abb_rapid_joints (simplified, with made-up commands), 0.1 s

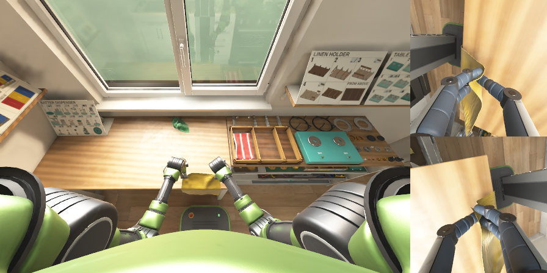R joints -29 -9 93 -20 -67 -140, 362 -89 847, -27 -5 -96, -96 14 26, 0, tips 0 -3 144, 12 1 146, -12 4 147. L joints -14 -14 98 -4 -60 -159, 366 134 851, -27 -11 -96, 96 6 -28, 0, tips 0 4 144, 12 -2 147, -12 -3 146. Torso joints 789. Base. Head 0 58. Camera 100 0 1780, 53 0 -85, 0 -100 0
T_ROB_R: MoveAbsJ [-29.2,-9.1,92.9,-19.6,-67.2,-140.2], v10, fine, tool0;
T_ROB_R: g_MoveTo 0.0;
T_ROB_R: Set_thumb [0.0,-2.6,144.3];
T_ROB_R: Set_index [11.5,0.7,146.4];
T_ROB_R: Set_middle [-11.5,3.7,146.6];
T_ROB_L: MoveAbsJ [-13.6,-13.6,97.6,-3.6,-59.7,-158.9], v10, fine, tool0;
T_ROB_L: g_MoveTo 0.0;
T_ROB_L: Set_thumb [0.0,3.9,144.1];
T_ROB_L: Set_index [11.5,-2.0,147.3];
T_ROB_L: Set_middle [-11.5,-3.1,146.1];
Set_torso [788.8];
Set_base [0.0,0.0,0.0];
Set_head [-0.1,58.0];

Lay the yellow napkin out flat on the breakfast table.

T_ROB_R: MoveAbsJ [-25.6,-2.9,84.4,-18.4,-64.9,-142.9], v400, fine, tool0;
T_ROB_R: g_MoveTo 0.1;
T_ROB_R: Set_thumb [0.0,24.8,125.2];
T_ROB_R: Set_index [11.5,-22.8,132.1];
T_ROB_R: Set_middle [-11.5,-20.1,132.6];
T_ROB_L: MoveAbsJ [-11.8,-7.0,89.1,-2.6,-58.8,-160.8], v400, fine, tool0;
T_ROB_L: Set_thumb [0.0,-22.9,126.3];
T_ROB_L: Set_index [11.5,22.8,132.4];
T_ROB_L: Set_middle [-11.5,19.4,133.0];
